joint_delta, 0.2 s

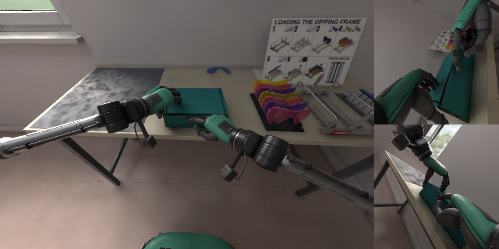R joints 40 55 -50 133 19 -37 38, 480 -26 24, 39 35 -85, 64 56 53, 0, tips 32 78 95, 29 110 121, 5 41 64, -10 37 59, -22 38 55. L joints 73 63 -73 125 18 -31 35, 568 88 68, 62 -12 -78, -49 72 -50, 72, tips 9 13 122, 20 -77 126, 4 -73 125, -12 -74 121, -28 -76 109. Torso joints 156. Base. Head 3 34. Camera 192 5 391, 67 5 -74, 6 -100 -1

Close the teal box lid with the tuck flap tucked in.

Rt500500500i500500500m500500500r500500500l500500501 L498500499499499501500498t500500500i500503500r500500500l500500500 B500500500 E501500
